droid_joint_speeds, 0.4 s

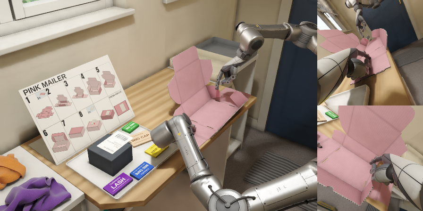R joints 92 61 -70 96 -91 82 -121, 599 -140 913, -28 9 -96, 96 -2 -28, 0, tips 27 86 102, 31 119 131, 5 43 70, -11 41 63. L joints 48 57 -33 97 115 -63 -47, 650 185 786, 4 -37 -93, -14 92 -38, 0, tips 27 -85 103, 31 -116 132, 5 -43 69, -10 -40 63. Torso joints 506. Base. Camera 169 1100 1591, 48 -71 -52, -83 -56 0

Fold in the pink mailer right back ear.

[0.07, -0.20, 0.00, -0.02, 0.31, 0.27, 0.15, 1.00, 0.000, 0.000, 0.000, 0.000, 0.000, 0.000, 0.000, 0.000, 0.000, 0.000, 0.000, 0.000, 0.09, 0.14, -0.05, 0.10, -0.04, 0.03, 0.57, 1.00, -0.001, -0.001, -0.004, -0.001, 0.006, 0.001, 0.000, 0.000, 0.000, 0.000, 0.000, 0.000, 0.002, 0.000, 0.000, 0.000]
